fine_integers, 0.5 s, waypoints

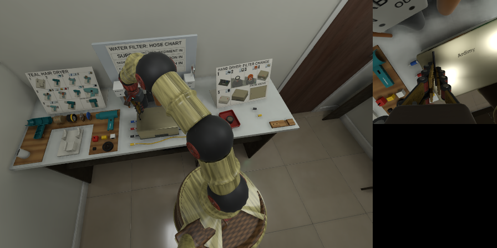R 705 88 156, 0 1 -100, -71 -70 -1, 4. Head -32 59. Camera 42 157 993, 43 -27 -86, -52 -85 1
70512,8823,15561,-28947,12052,-8,404,-5510,10284

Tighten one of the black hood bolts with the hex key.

69642,8211,15561,-27301,15560,25,2,-5507,10284
